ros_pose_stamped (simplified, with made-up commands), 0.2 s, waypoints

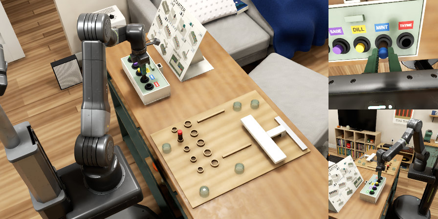R 424 428 135, 0 0 -100, -1 -100 0, 18. Base. Camera 7 -916 1432, 23 62 -75, 90 -43 -8
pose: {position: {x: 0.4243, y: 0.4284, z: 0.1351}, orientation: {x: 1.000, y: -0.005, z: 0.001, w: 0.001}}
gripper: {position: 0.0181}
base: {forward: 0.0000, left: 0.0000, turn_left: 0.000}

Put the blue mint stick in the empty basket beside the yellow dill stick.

pose: {position: {x: 0.4243, y: 0.4281, z: 0.1113}, orientation: {x: 1.000, y: -0.006, z: 0.001, w: 0.000}}
gripper: {position: 0.0001}
base: {forward: 0.0002, left: -0.0002, turn_left: 0.000}
